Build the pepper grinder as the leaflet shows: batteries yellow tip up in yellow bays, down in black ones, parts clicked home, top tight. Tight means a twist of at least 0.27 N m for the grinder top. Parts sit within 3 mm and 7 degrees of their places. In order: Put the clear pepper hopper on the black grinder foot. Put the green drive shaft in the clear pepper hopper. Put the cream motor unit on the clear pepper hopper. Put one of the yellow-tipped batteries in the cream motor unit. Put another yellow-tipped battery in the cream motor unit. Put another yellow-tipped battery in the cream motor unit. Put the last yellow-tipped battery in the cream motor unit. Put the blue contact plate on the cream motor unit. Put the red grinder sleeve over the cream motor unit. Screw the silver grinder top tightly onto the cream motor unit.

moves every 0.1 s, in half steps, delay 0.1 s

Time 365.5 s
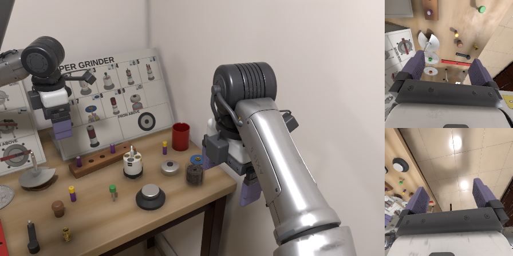C533 R522600359500600500556500417094e536584285 L422618422500600500555501416094e347603414

hold
R500496500 L500496500
R500488500e500488500 L500488500e500488500
R500478500e500478500 L500478500e500478500
R500468500e500468500 L500468500e500468500
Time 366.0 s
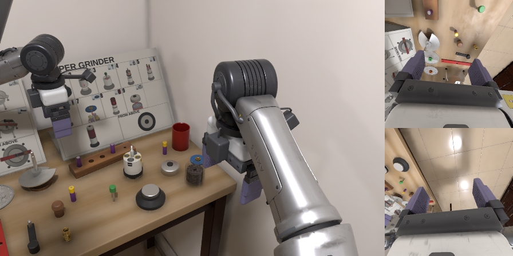C533 R522597359500600500556500417094e536582285 L422615422500600500555500416094e347600414

R500460500e498462501 L500460500e500460500
R500454500e498458501 L500454500e500454500
R500456500e498458501 L501456502e500456500
R500464500e500464500 L500466500e500466500
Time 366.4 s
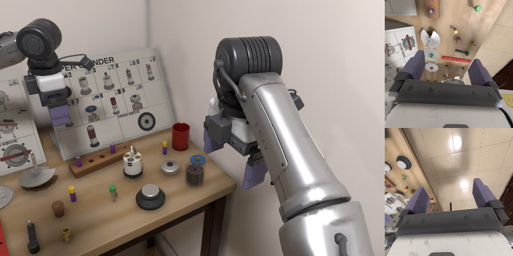C533 R522588359500600500556500417094e536573285 L422606422500600500555500416094e347591414

R500466500e500466500 L500468500e500468500
R500466500e500464500 L500464500e500464500
R498464501e500464500 L500464500e500464500
R500464500e500464500 L500464500e500466500
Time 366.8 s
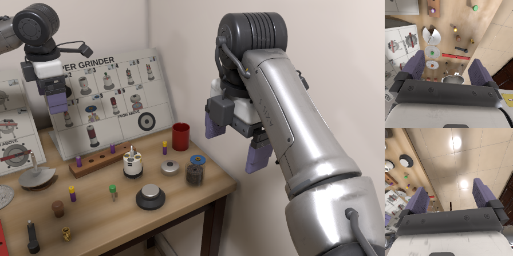C533 R522580359500600500556500417094e536565285 L422598422500600500555500416094e347583414

R500464500e500466500 L500464500e500464500
R500464500e500466500 L500464500e500464500
R500464500e500464500 L500464500e500464500
R500468500e500466500 L500468500e500468500
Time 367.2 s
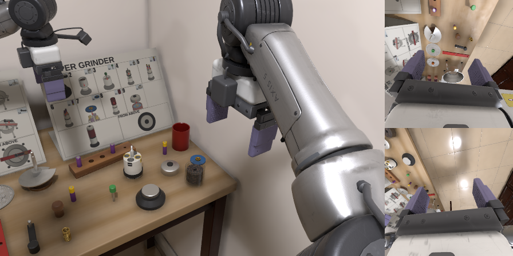C533 R522573359500600500556500417094e536560285 L422591422500600500555500416094e347578414

R500468500e500466500 L500468500e500466500
R500466500e500466500 L500466500e500466500
R500464500e500466500 L500464500e500466500
R500466500e500466500 L500466500e500466500
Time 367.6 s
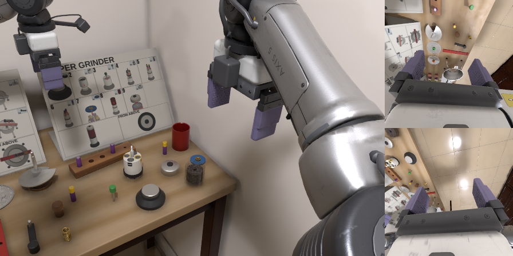C533 R522566359500600500556500417094e536552285 L422584422500600500555500416094e347570414

R500468500e500468500 L500468500e500468500
R500470500e500468500 L500470500e500470500
R500470500e500468500 L500470500e500470500
R500468500e500468500 L500468500e500468500
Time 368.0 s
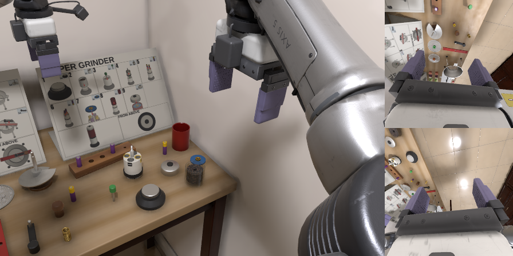C533 R522559359500600500556500417094e536545285 L422577422500600500555500416094e347563414

R500468500e500470500 L500468500e500468500
R500472500e500472500 L500472500e501472497
R500474500e500472500 L500474500e501474497
R500476500e502474499 L500476500e500476500
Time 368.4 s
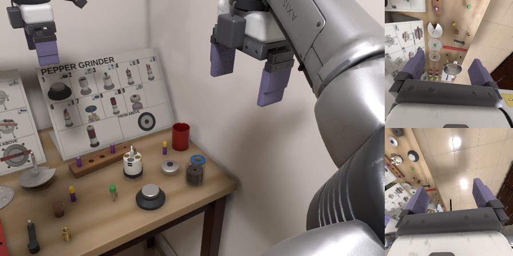C533 R522552359500600500556500417094e536537285 L422570422500600500555500416094e347555414

R500484500e503480498 L500484500e500484500
hold
hold
R500500500
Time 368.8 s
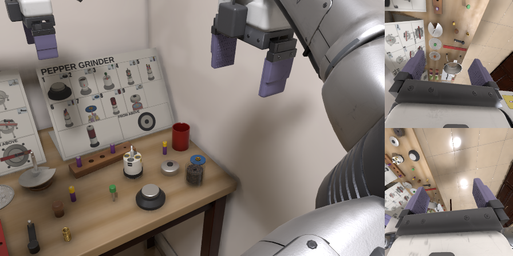C533 R522550359500600500556500417094e536534284 L422568422500600500555500416094e347553414

hold
hold
hold
L501502506499498498500
L503510517497494495500
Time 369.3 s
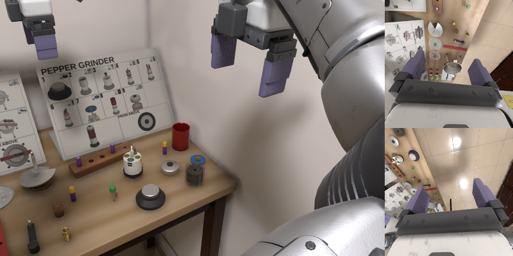C533 R522550359500600500556500417094e536534284 L422568423500600500555500417094e347553414

L507522531495488491500e504532500
L511534542493482488500e506546499
L517546553490478487500e517558502
L522560561489474485500e526572501
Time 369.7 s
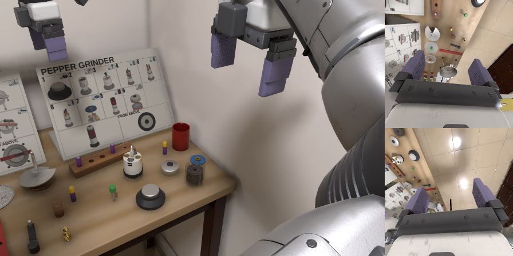C533 R522550359500600500556500417094e536534284 L425575431508600495565491424094e349563414

L534576566486474485500e535582500
L546592566486474488500e549584501
L559606561485474490500e566586501
L577614552486476492500e582584501
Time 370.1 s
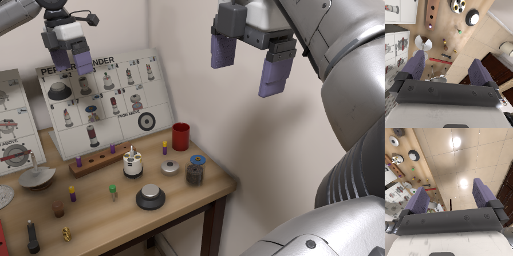C533 R522550359500600500556500417094e536534284 L433591444518598487575478438094e356576414

L595622539488480495500e598578501
L612622525489486502500
L625614508494490506500
L634602496498496508500
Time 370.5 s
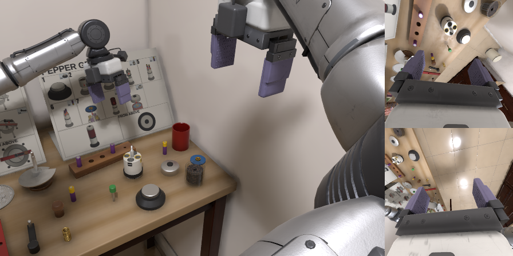C533 R522550359500600500556499417094e536534285 L454617451521596480582472451094e377592414

L639586484503500512500
L636568476508504514500e632508488
L629550471513506514500e621494485
L616532472517508513500e613486483
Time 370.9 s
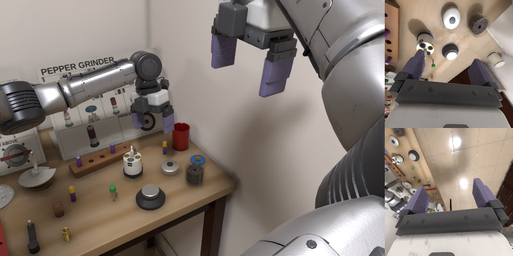C533 R522550359501600500556499417094e536534284 L486636446511598483584482449094e412598411

L605518473519510512500e603480479
L589506478518508510500e588478481
L571498482517508509500e571478482
L553496488513506506500e554480485
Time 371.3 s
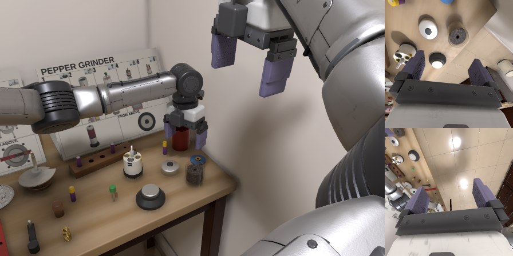C533 R522550359501600500556499417094e536534284 L504638441502600494582495443094e428594407

L536496490509504504500
L518496494505502501500
L504498500
hold
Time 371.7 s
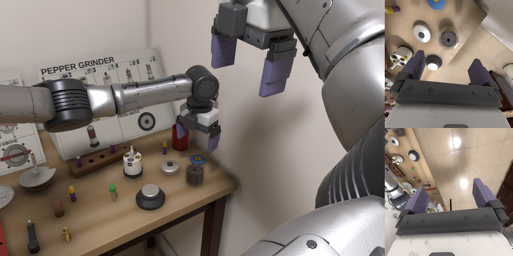C533 R522550359500600500556500417094e536534284 L510637439500600500580500440094e436591404

L500500500
hold
hold
L497500499 B501500500
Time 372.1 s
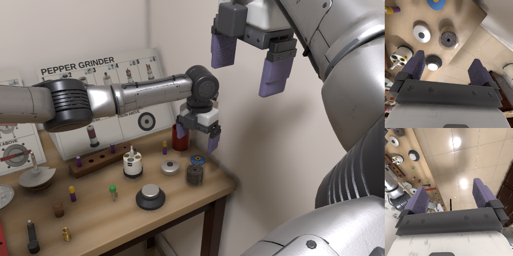C533 R522550359500600500556500417094e536534284 L510637439500600500580500440094e436591404

L498500497 B502500501
L497500495 B504500501
L493500492 B505500501
L492500491 B507500501
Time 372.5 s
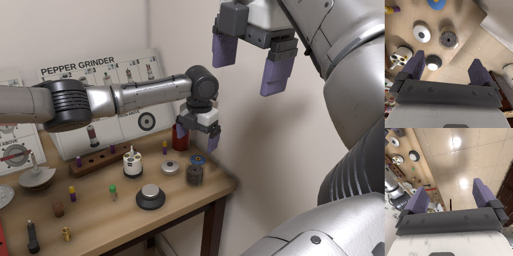C533 R523550360500600500556500417094e537534285 L510637439500600500580500440094e436592405

L491500489500502500500 B508500502
L490500487 B509500502
L489500485 B510500503
L487500482 B511500503
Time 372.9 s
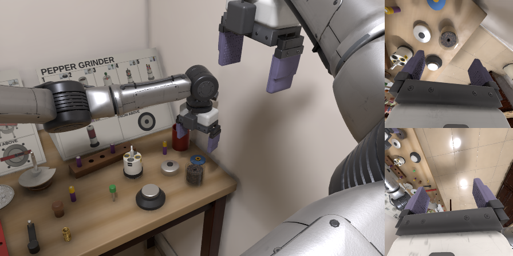C533 R525550363500600500556500417094e540534288 L510637439500600500580500440094e435594408

L485500483500502500500 B513500503
L484500481 B514500503
L484500481 B514500503
L483498480498502501500 B515500504
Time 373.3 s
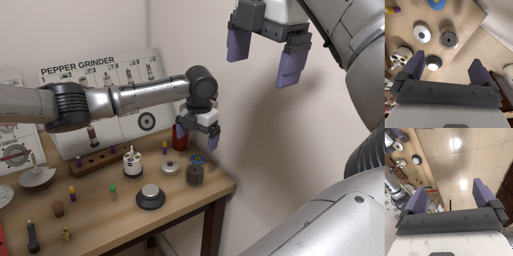C533 R529550367500600500557500418094e544534292 L510637439500600500580500440094e433597411

L482502478 B516500504
L482500478500502500500 B516500504
L482500478 B516500504
L480500477 B516499504
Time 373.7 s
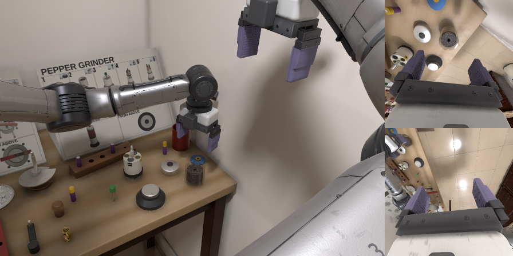C533 R534550372500600500558500419094e550534297 L510637439500600500580500440094e432600415

L481500476500502500500 B517499504
L481500476 B517500504
L479500480 B517500504
L481500479498502501500 B516499504
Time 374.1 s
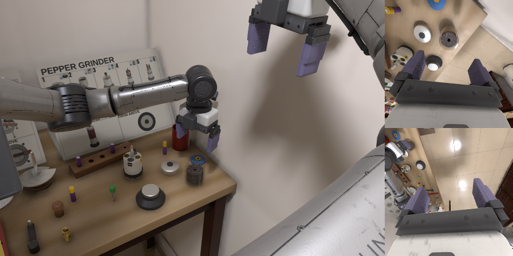C533 R539550377500600500559500419094e555534302 L510637439500600501580500440094e431602419

L483502475 B516499504
L482500478 B516500503
L482500481500502500500 B515500503
L484500481 B514499503
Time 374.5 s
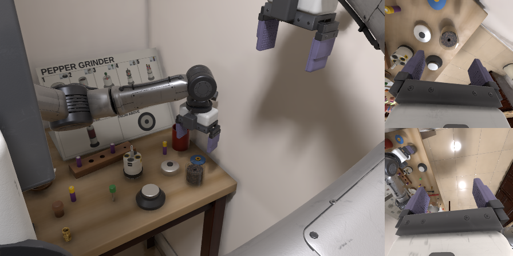C533 R544550382500600500560500420094e561534308 L510637439500600500580500440094e431604423

L483502480 B513499504
L484500484 B513500503
L486500488 B512500503
L490500487500502500500 B510499502
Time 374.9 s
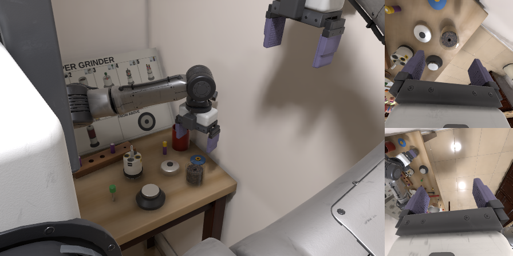C533 R547550386500600500561500421094e566534312 L510637439500600500580500440094e430605426

L489502485 B509499502
L488500488 B508500502
L491498493 B507500502
L494500494 B505499501
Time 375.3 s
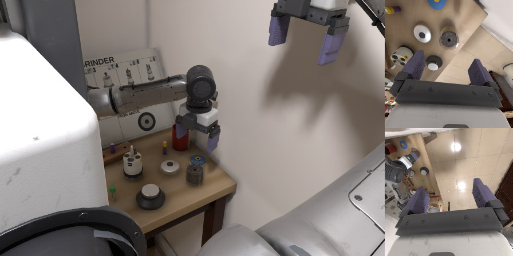C533 R550550389500600500561500421094e569534315 L510637439500600500580500440094e430606428

L496502493 B504499501
hold
L498498501
L499500498
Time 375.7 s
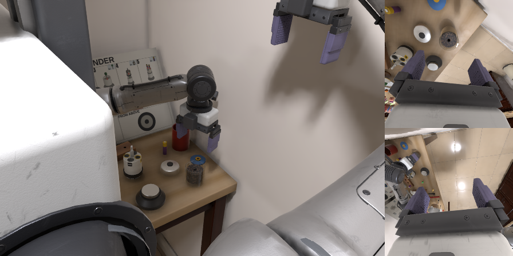C533 R551550390500600500562500421094e571534316 L510637439500600500580500440094e430606429

hold
hold
hold
Le497492506
Le493472520
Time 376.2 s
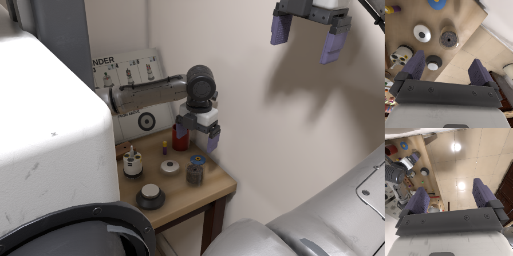C533 R551550390500600500562500421094e571534316 L510637439500600500580500440094e430606429

Le489458529
Le490452531
Le492452530
Le496452528
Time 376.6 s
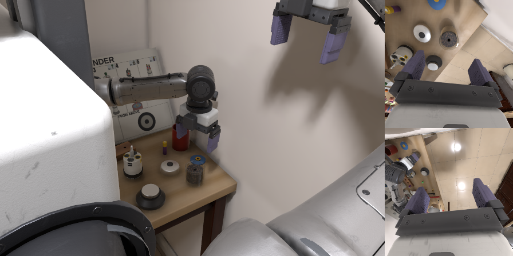C533 R551550390500600500562500421094e571534316 L510637439500600500580501440094e429599434

Le496454525
Le500454523
Le500464516
hold
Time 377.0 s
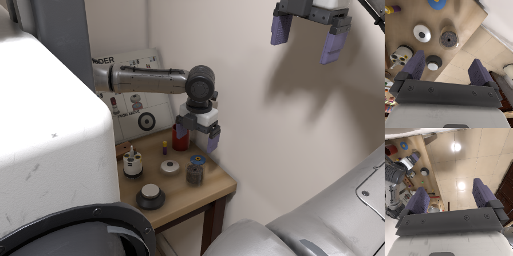C533 R551550390500600500562500421094e571534316 L510637439500600500580500440094e428589439

hold
hold
hold
L501524502500500500480
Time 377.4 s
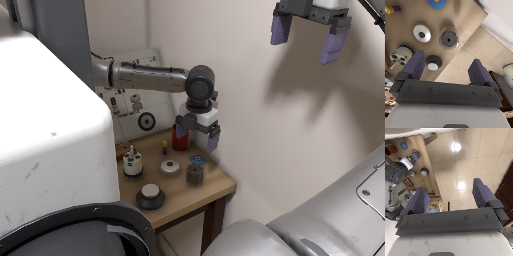C533 R551550390500600500562500421094e571534316 L510637439500600500580500440094e428586440

L501550502
L500572500
L501576502
L498566501
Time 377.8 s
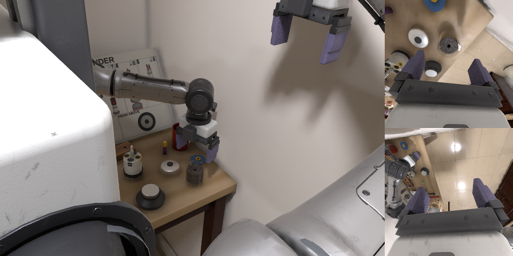C533 R551550390500600500562500421094e571534316 L510649439499600500580500440091e429590438

L500548500
L498526501
hold
hold
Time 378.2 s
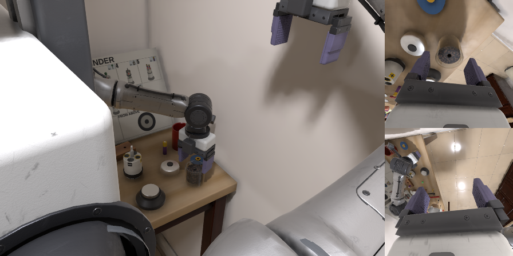C533 R551550390500600500562500421094e571534316 L510658439500600500580500440074e430595436

hold
hold
L500512500
L500524500
L500530500
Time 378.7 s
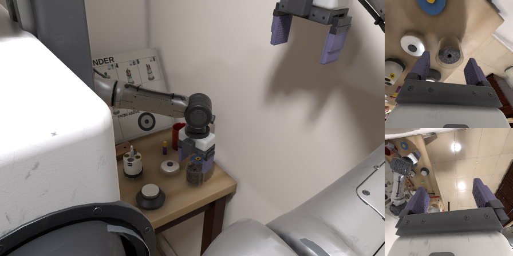C533 R551550390500600500562500421094e571534316 L510659440500600500580500440074e430596436

L500530500
L500530500
L500528500
L500522500
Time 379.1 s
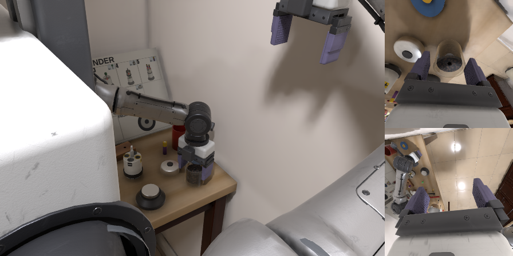C533 R551550390500600500562500421094e571534316 L510665440500600500580500440074e431598434

L502516499
hold
L500502500
hold
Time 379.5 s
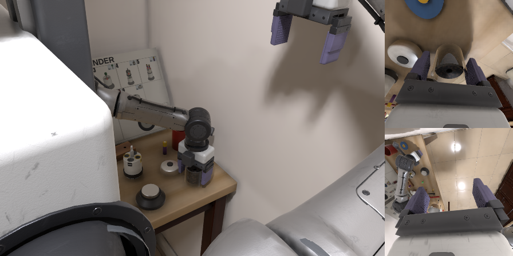C533 R551550390500600500562500421094e571534316 L510669439500600500580500440074e432599433

hold
L500500500500500500460
L500500500500500500460
L500500500500500500460
hold
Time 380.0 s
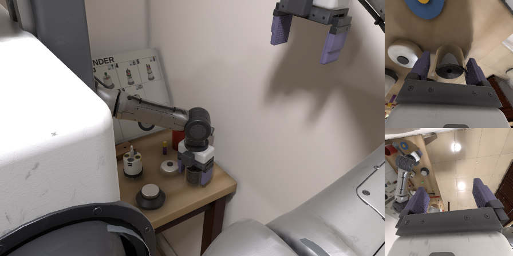C533 R551550390500600500562500421094e571534316 L510669440500600500580500440069e432599433

L500500500500500500460
L500500500500500500490
L500500500500500500490
L500500500500500500490
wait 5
L493480495
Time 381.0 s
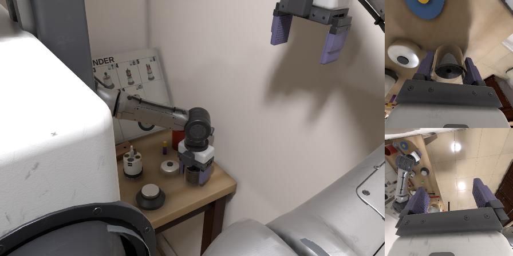C533 R551550390500600500562500421094e571534316 L510669440500600500580500440060e432599433

L480460486e474476515
L458452471
L436454454
L417460437
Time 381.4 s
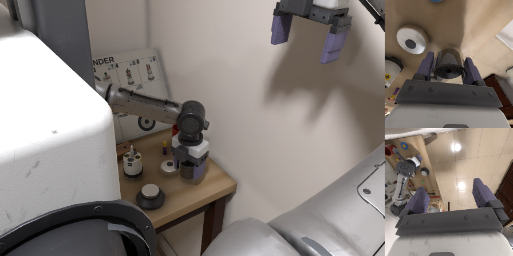C533 R551550390500600500562500421094e571534316 L502659434500600500580500440060e422594436

L412466433
L418478439
L429488449
L447502464
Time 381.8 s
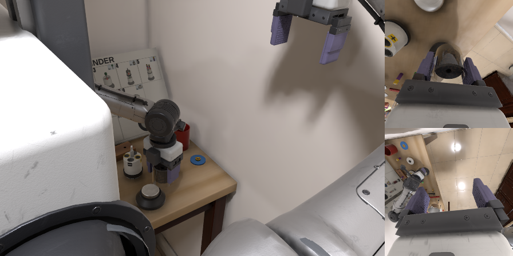C533 R551550390500600500562500421094e571534316 L484654421500600500580500440060e406589437

L465512476
L484512489
L495504496
hold
